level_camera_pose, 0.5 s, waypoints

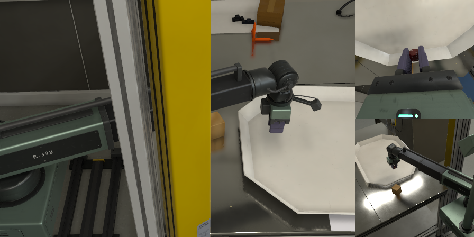R 239 1011 998, 0 100 0, -2 0 -100, 19. Camera 1899, -3 70 72, 100 5 0
R560753500500600500498500400019

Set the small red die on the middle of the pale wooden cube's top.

R526753515500600500498500400000
